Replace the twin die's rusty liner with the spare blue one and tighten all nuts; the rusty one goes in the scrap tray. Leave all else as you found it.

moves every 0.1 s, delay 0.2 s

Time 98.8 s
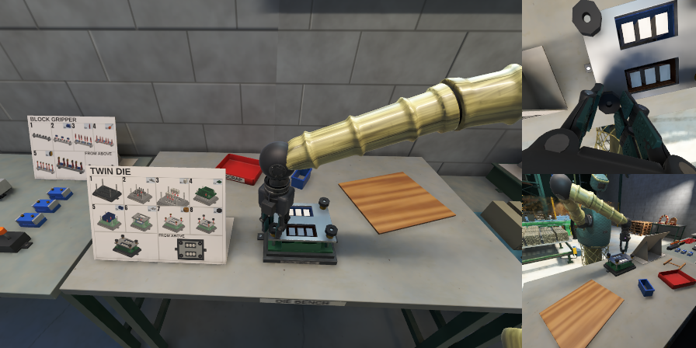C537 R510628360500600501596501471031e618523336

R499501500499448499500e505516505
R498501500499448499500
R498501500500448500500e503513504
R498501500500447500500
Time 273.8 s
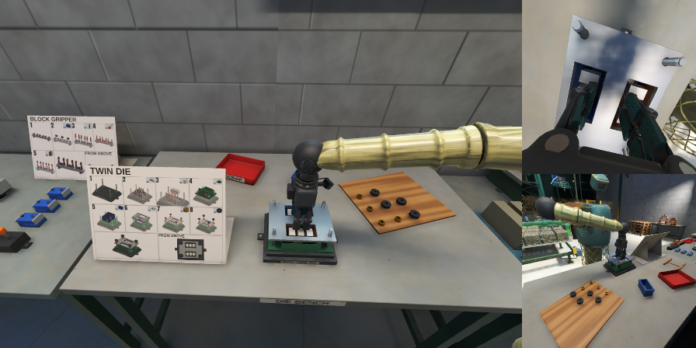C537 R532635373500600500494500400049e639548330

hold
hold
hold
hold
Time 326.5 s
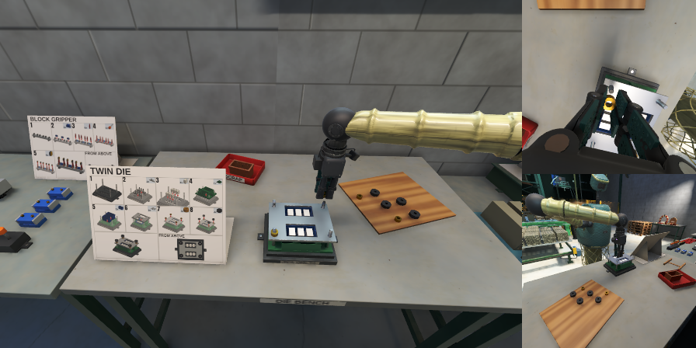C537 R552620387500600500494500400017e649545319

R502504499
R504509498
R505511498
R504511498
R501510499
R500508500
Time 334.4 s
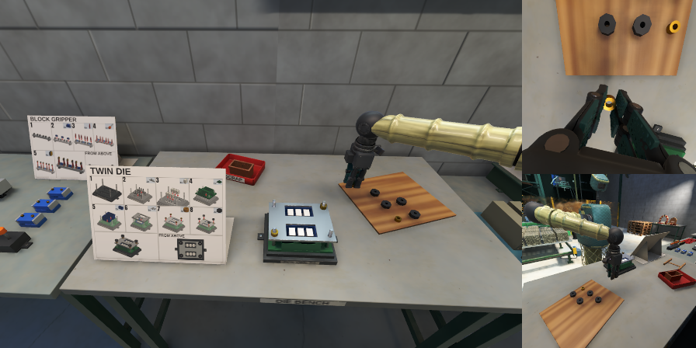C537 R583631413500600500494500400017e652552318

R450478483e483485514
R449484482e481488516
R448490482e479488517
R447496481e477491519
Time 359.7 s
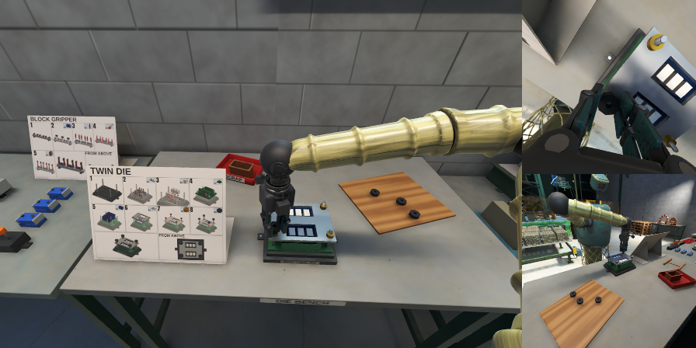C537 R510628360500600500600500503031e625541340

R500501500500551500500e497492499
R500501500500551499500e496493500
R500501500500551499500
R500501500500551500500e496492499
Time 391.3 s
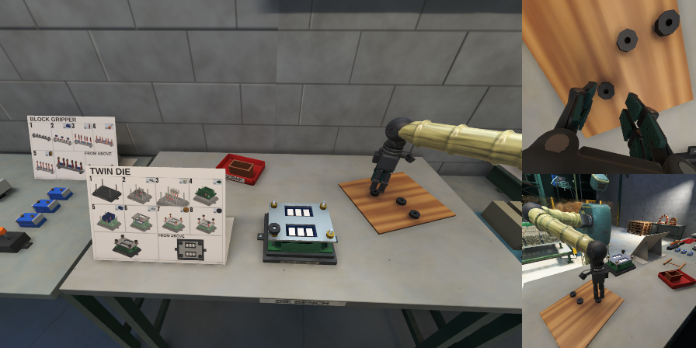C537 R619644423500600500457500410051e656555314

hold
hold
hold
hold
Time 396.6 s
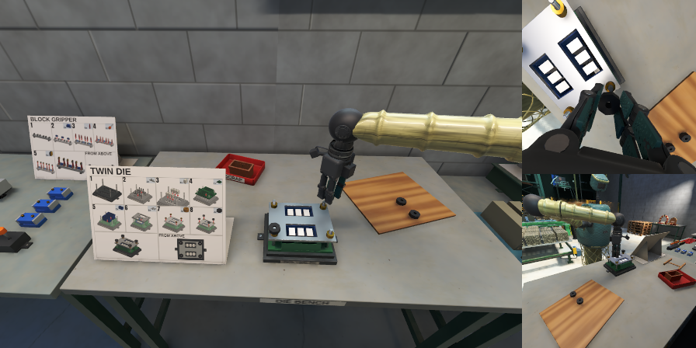C537 R554622385500600500580500560031e651546317

R497509502
R499507500
R500506500
R500506500
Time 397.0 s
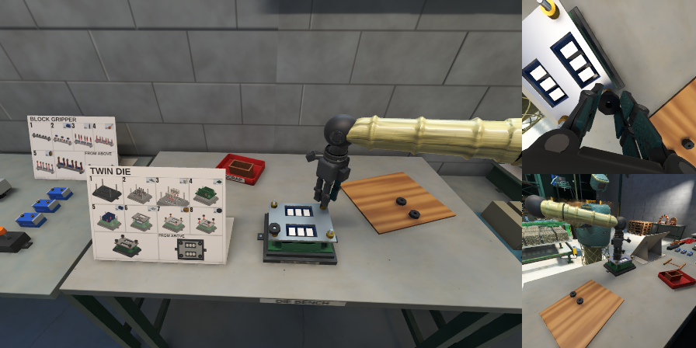C537 R554626386500600500580500560031e650547319

hold
hold
hold
R499502500e502505500
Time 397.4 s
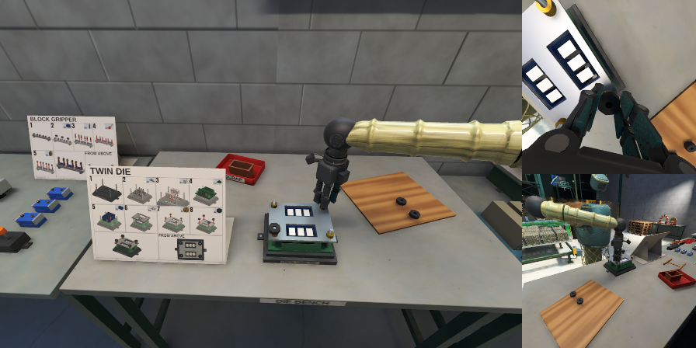C537 R554627386500600500580500560031e650547319

R499504500500503500500
R500503500500520500500
R500501500501540500500e498496500
R500501500500549500500
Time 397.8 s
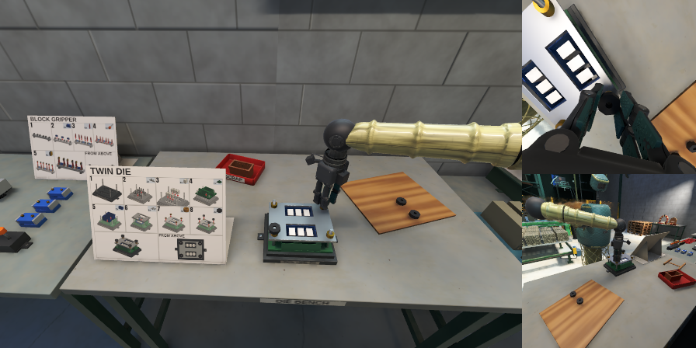C537 R553628386500600500586500550031e650548319

R500501500500551500500e498495500
R500501500500551499500e499496500
R500501500500551500500
R500501500500551500500e498495500
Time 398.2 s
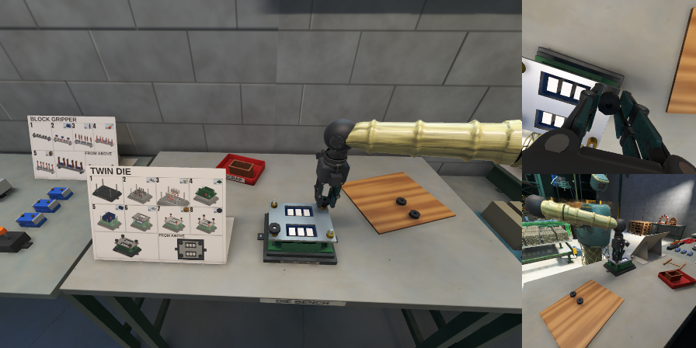C537 R554628386499600500595501470031e650546319

R500501500500551499500
R500501500500551499500e497494501
R500501500500551499500e498496501
R500501500500551499500
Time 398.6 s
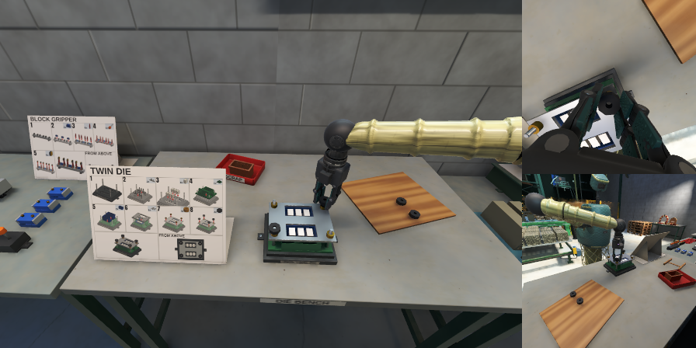C537 R554628386499600500557500418031e649543319

R500501500500551500500e496494501
R500501500500551500500
R500501500500551499500e497494501
R500501500499552499500
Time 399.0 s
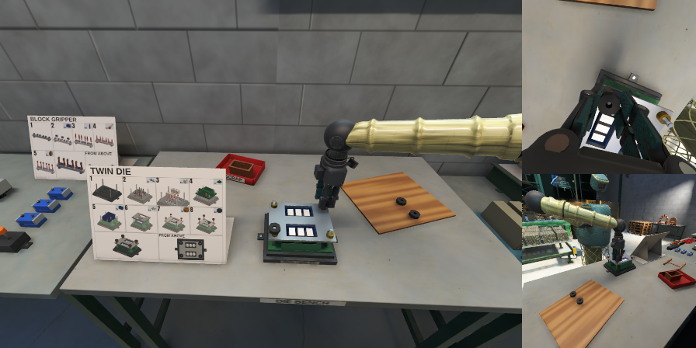C537 R554628386500600501475501403031e648541318

R500501500500553500500e496494501
R500501500500553500500
R500501500500553500500e497493500
R500501500500553500500
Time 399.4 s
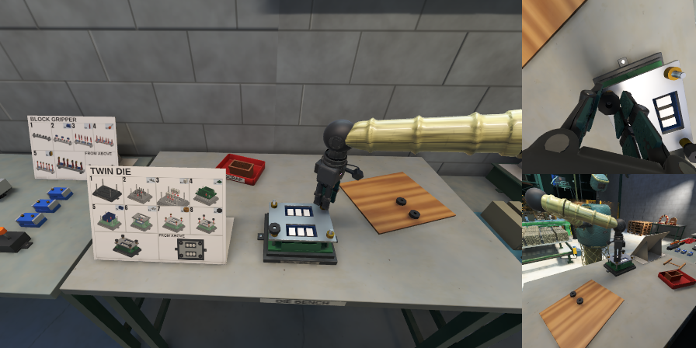C537 R553628386500600500414500449030e647537318

R500501500500553500500e497493500
R500502500500553500500
R500501500500553500500e496492500
R500502500500553500500
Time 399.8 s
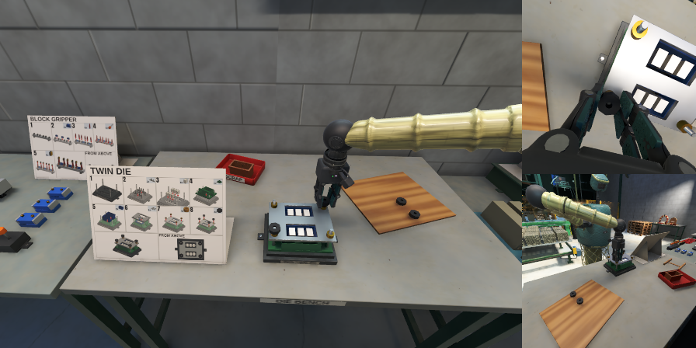C537 R553628386500600500401500516030e645534318

R500502500500553500500e496492500
R500502500500553500500
R500502500500553500500e497491499
R500502500500553500500
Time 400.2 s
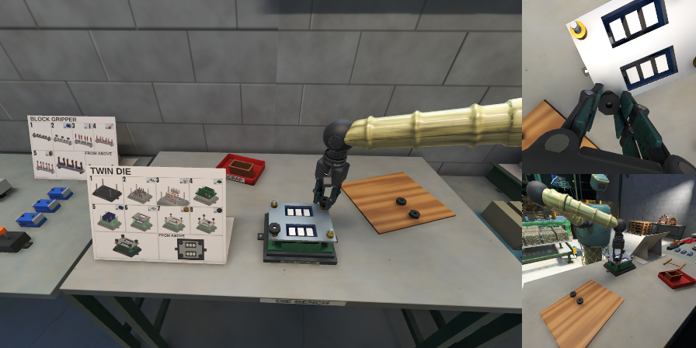C537 R553628386500600500441500581030e643530318

R500502500500553500500e495490499
R500502500500552500500e496491499
R500501500500536500500
hold
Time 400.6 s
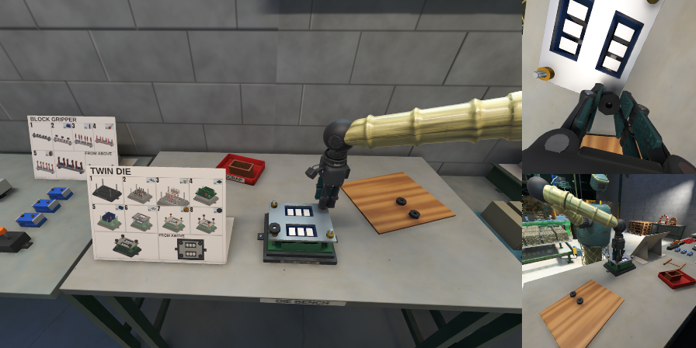C537 R553628386500600500523500597030e641525318

hold
R500501500500500500500
hold
R500502500500500500514
hold
R500501500
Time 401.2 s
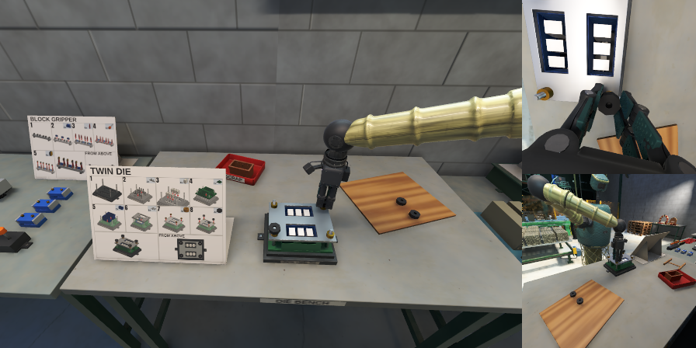C537 R554628386500600500529500596033e641524318

hold
R499499500500498500500
R499499500500482500500e503505500
R500500500500462500500
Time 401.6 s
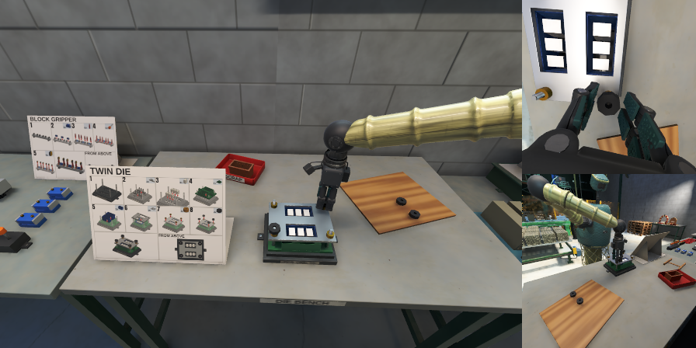C537 R554628386500600500528500596045e641524318

R500500500500451500500e506512501
R499499500500448500500
R500500499500448500500e506512500
R499500500500448500500
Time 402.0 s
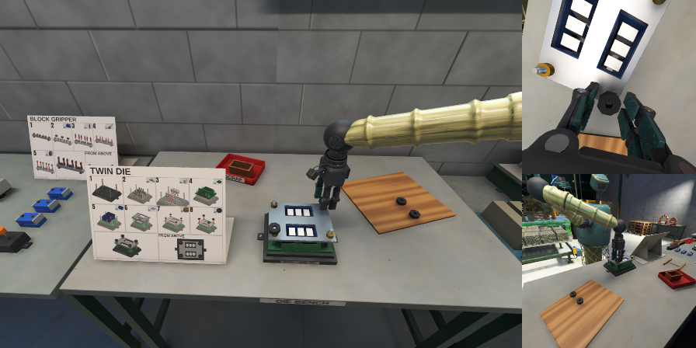C537 R554628386500600500473500596045e642528318

R500500500500448500500e505511501
R499499500500448500500
R499500499500448500500e505510500
R499499500500448500500
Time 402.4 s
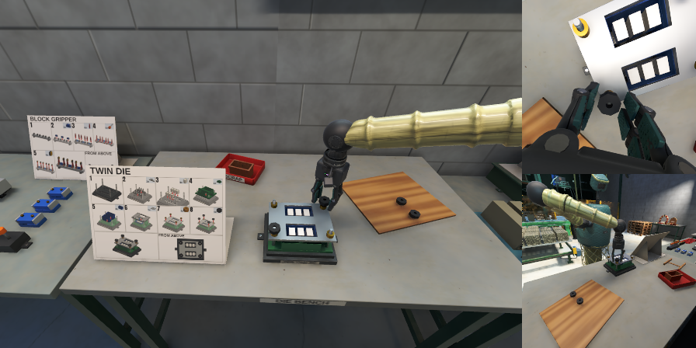C537 R554628386500600500413500549045e645533318

R500500500500449500500e505510500
R500500500500449500500
R500500500500448500500e504509500
R499500500500448500500
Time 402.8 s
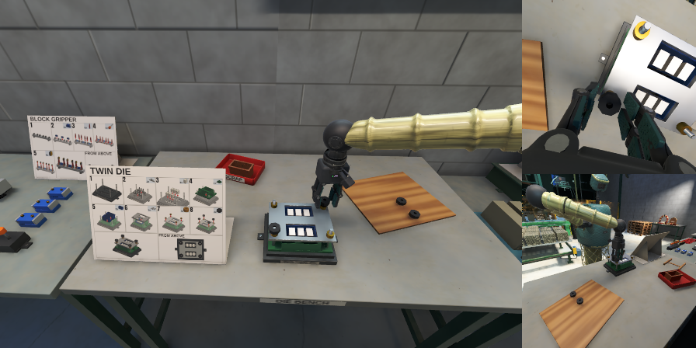C537 R554628386500600500403500475045e646537319

R499500500500448500500e504510500
R499499500500448500500
R500500499500448500500e503508500
R500500499500448500500
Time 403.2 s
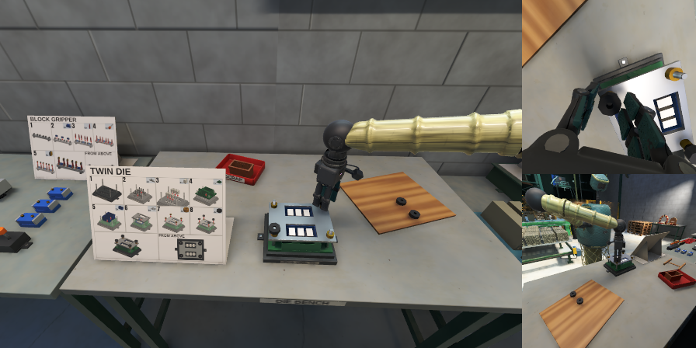C537 R554628386500600500449500414045e648540319

R499500500500448500500e503508500
R499499500500448500500
R499500500500448500500e503508500
R499499500500449500500
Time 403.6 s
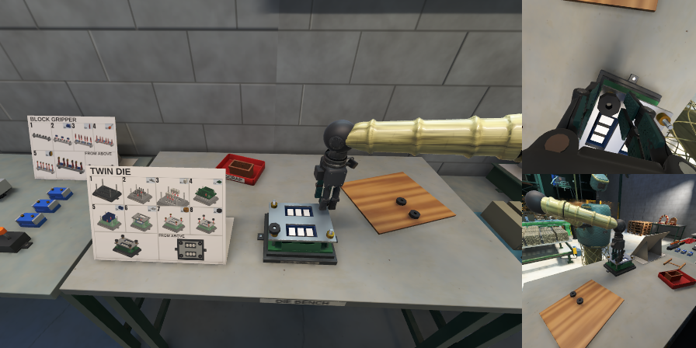C537 R554628386500600500533500406045e649543319

R500500500500449500500e502506500
R500500500500448500500
R500500499500448500500e502507500
R499499500500448500500
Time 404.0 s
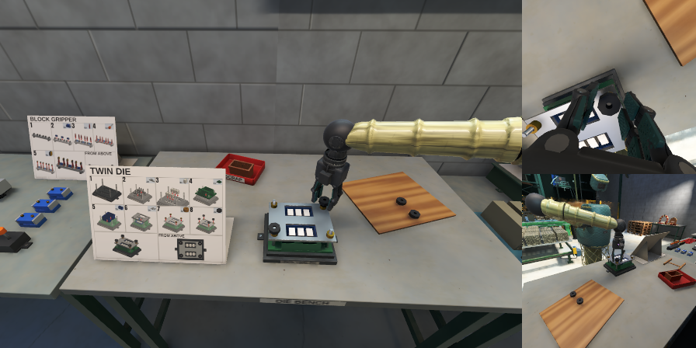C537 R554628386500600500590500456045e649545319

R499500500500448500500e501506501
R499500500500452500500
R500500499500465500500e501504500
R500499500500478500475
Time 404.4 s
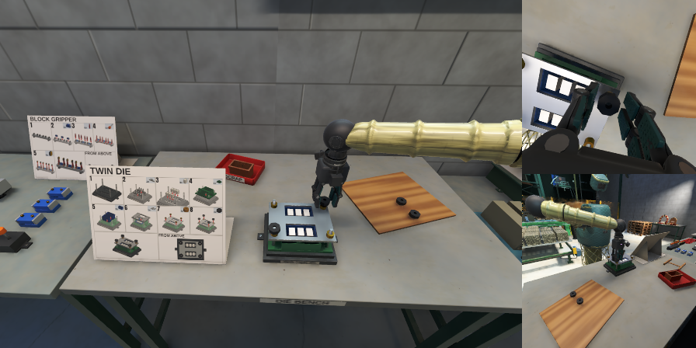C537 R554628386500600500596500529045e650547319

R500500500500490500500
hold
R500500500
R500500500500506500500
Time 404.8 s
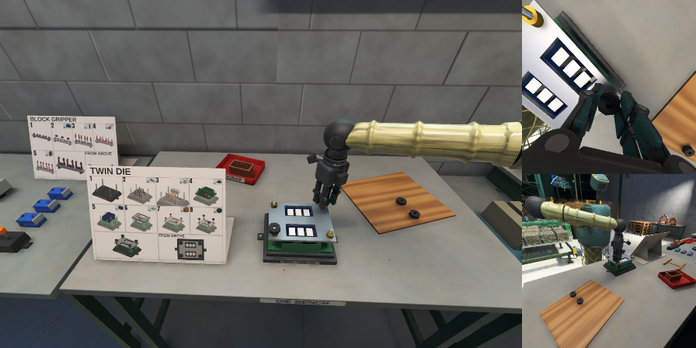C537 R554628386500600500588500548031e650548319

R500500500500525500500e500500500
R500500500500543500500
R500500500500551500500e499497500
R500500500500552500500
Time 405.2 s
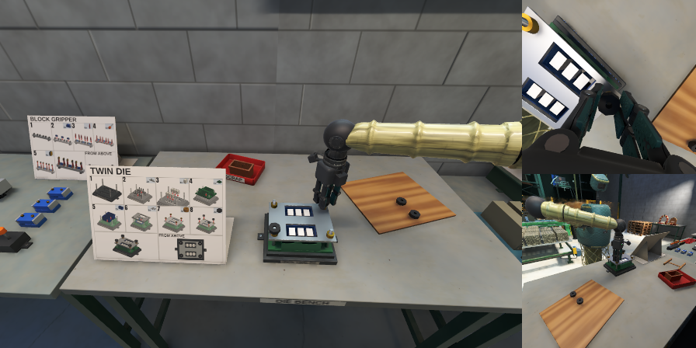C537 R554628386500600500597500525031e650547319

R500500500500552500500e498495500
R500500500500551500500
R500500500500551500500e498495500
R500500500500551500500
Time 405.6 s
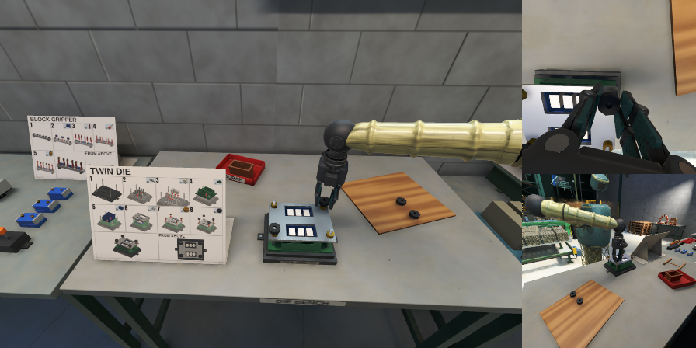C537 R554628386500600500582500442031e649545319

R500500500500552500500e498495500
R500500500500552500500
R500500500500551500500e498495500
R499500500500551500500
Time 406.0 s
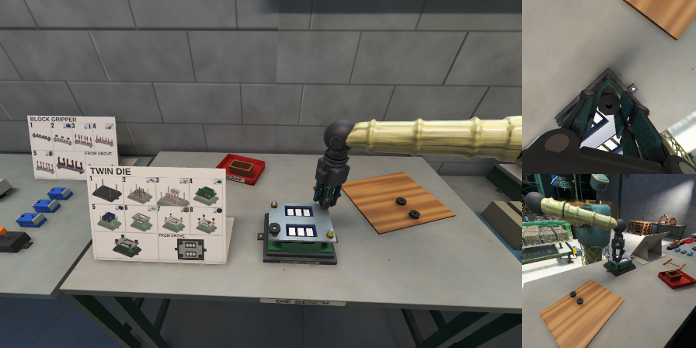C537 R554628386500600500528500404031e649542318

R500500500500551500500e496494501
R500500500500551500500e496494501
R500500500500552500500e496494501
R500500500500552500500e496494501
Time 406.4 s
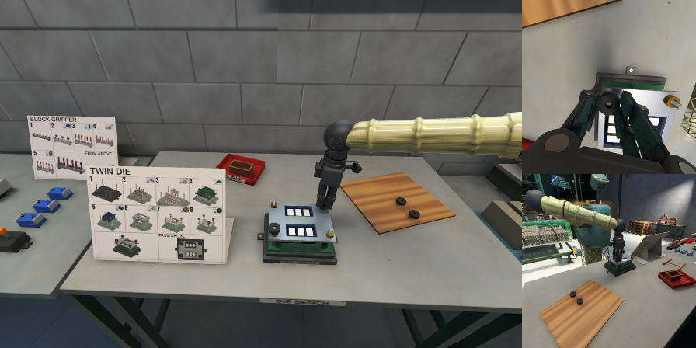C537 R554628386500600500446500416031e648540318

R500500501500551500500
R500500501500551500500e497493500
R500500501500552500500
R500500501500552500500e496492500
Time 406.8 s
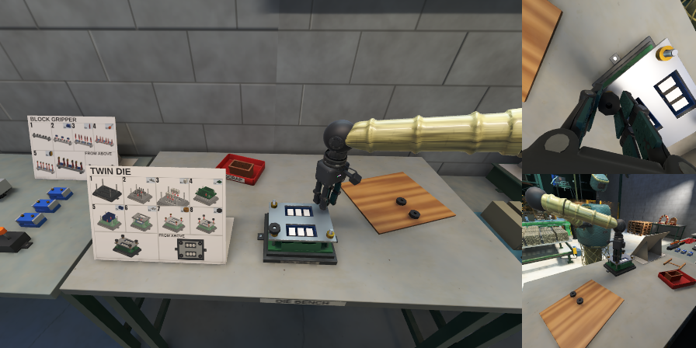C537 R554628386500600500403500477031e646536319

R500500501500551500500
R500500501500551500500e497493500
R500500501500551500500
R500500501500552500500e496492500
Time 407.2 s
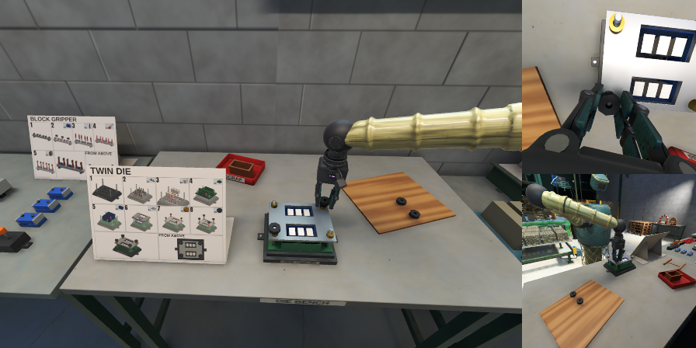C537 R554628386500600500414500551031e645533319

R501500501500552500500
R501500500500551500500e495490499
R501501500500551499500e495490500
R501501500500551499500
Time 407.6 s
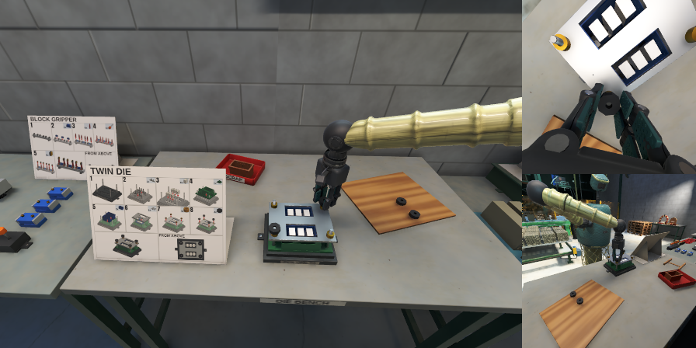C537 R554628386500600500474500597031e643528318

R501500500500538500500e495491499
R501500500500518499500
hold
hold
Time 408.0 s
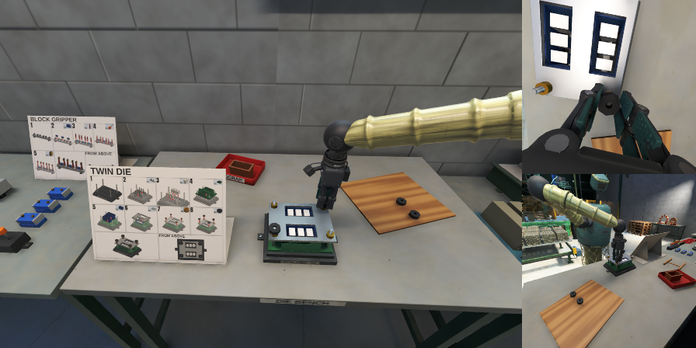C537 R554628386500600500527500596031e641525318

R501500500500499500514
hold
hold
R499500500500500499500
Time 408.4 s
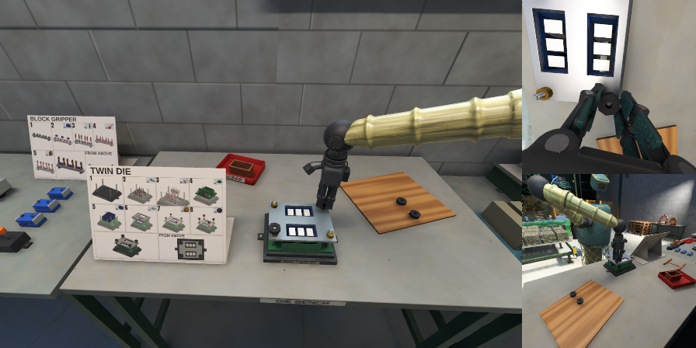C537 R554628386499600500527500596045e641525318

hold
R499500500500486500500e502505501
R500500500500465500500
R500500500500452500500e506512501
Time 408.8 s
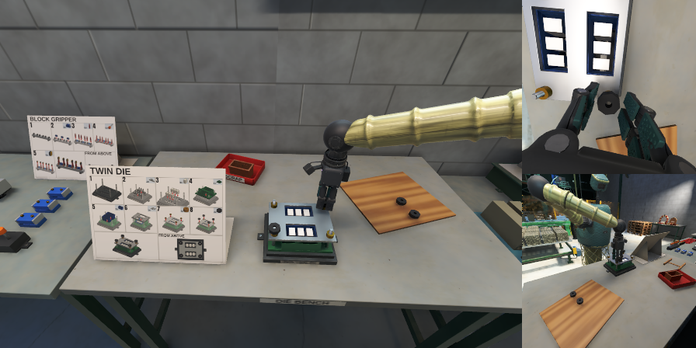C537 R554628386500600500525500597045e641525318

R499499500500448500500
R499500499500447500500e505512501
R499500499500447500500e505512501
R500500500500448500500
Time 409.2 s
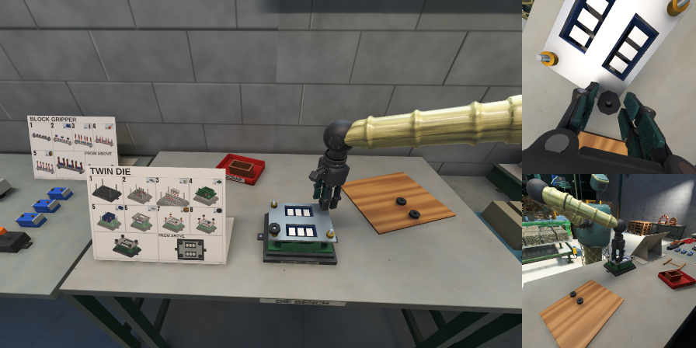C537 R554628386500600500448500585045e643530318

R500500500500448500500e504510501
R499500500500447500500
R499500500500447500500e504511501
R500500500500448500500
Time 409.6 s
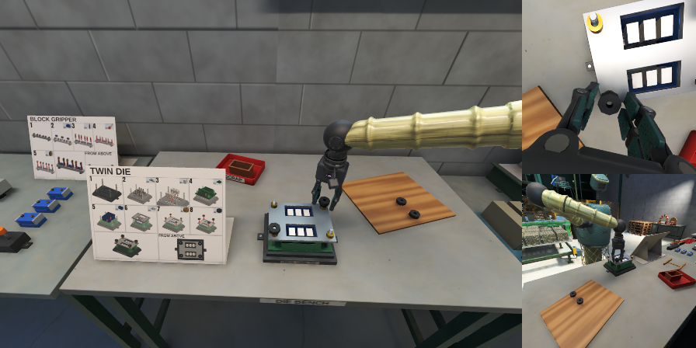C537 R554629386500600500405500533045e645534318

R500500500500448500500e504509500
R499499499500447500500
R499500499500447500500e502509501
R499500500500447500500
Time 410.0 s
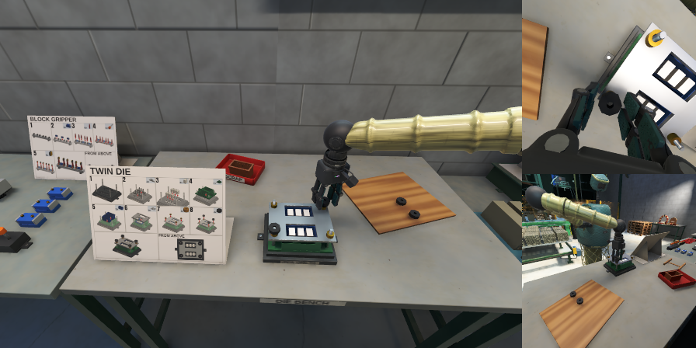C537 R554629386500600500415500447045e647538319

R500500500500448500500e502509501
R500499500500448500500
R500500500500448500500e503508500
R499499500500447500500
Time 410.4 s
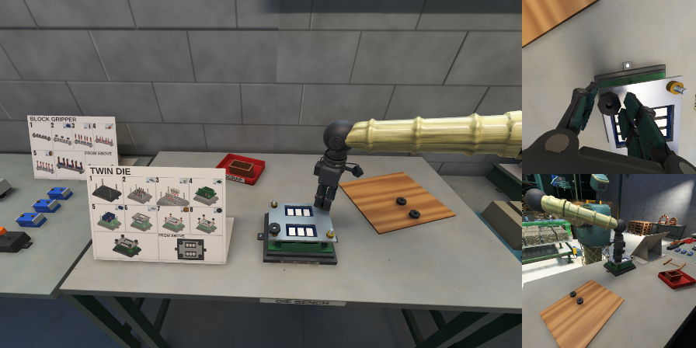C537 R554628386500600500467500405045e648541319

R499500500500447500500e502508501
R499500500500447500500
R499500499500448500500e503508500
R499499500500448500500
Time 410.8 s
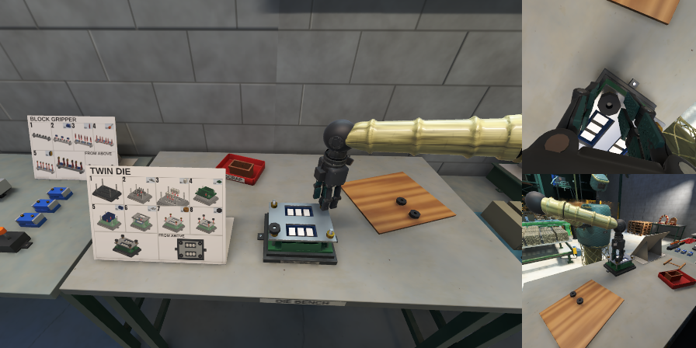C537 R554628386500600500544500410045e649544319

R500500500500448500500e502507500
R500500500500447500500
R500500499500447500500e502507500
R499499500500448500500
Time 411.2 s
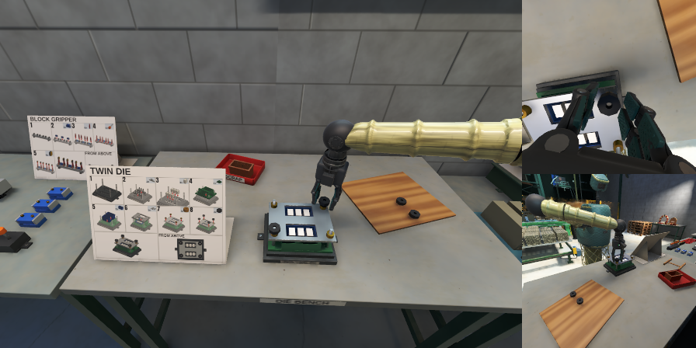C537 R554628386500600500595500468045e649546319

R499500500500453500500e502505500
R499500500500466500500
R500500499500479500475
hold
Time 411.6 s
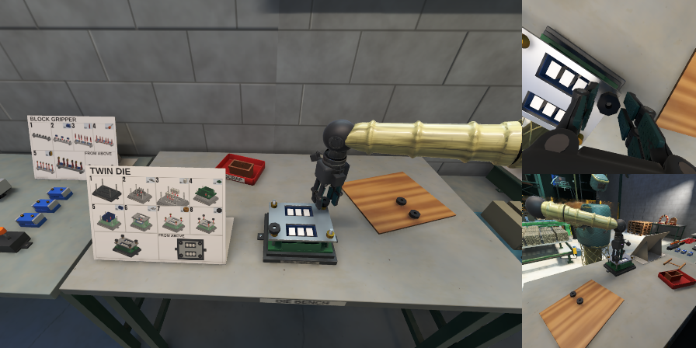C537 R553628386500600500592500539045e650548319

R500500500500498500500
hold
R500500500500508500500
R500500500500528500500e500499500
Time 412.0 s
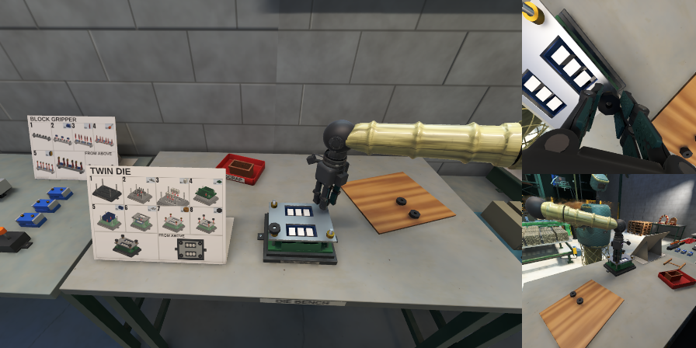C537 R554628386500600500587500550031e650548319

R500500500500545500500
R500500500500551500500e499497500
R500500500500552500500
R500500500500552500500e498495500
